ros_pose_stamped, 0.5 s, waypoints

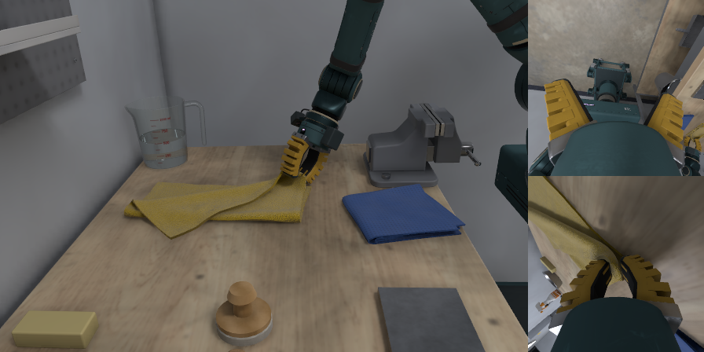R 1 -612 933, 37 -44 -82, -53 63 -57, 16. L 465 -9 1142, 0 0 -100, 0 -100 0, 87. Camera 824 -586 1301, -91 -10 -41, -9 99 -5
right_pose: {position: {x: 0.0008, y: -0.6122, z: 0.9334}, orientation: {x: -0.326, y: 0.896, z: -0.283, w: 0.102}}
right_gripper: {position: 0.0156}
left_pose: {position: {x: 0.4648, y: -0.0093, z: 1.1415}, orientation: {x: 1.000, y: 0.000, z: 0.000, w: 0.000}}
left_gripper: {position: 0.0870}

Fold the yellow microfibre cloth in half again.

right_pose: {position: {x: -0.0030, y: -0.6075, z: 0.9395}, orientation: {x: -0.326, y: 0.896, z: -0.282, w: 0.102}}
right_gripper: {position: 0.0317}
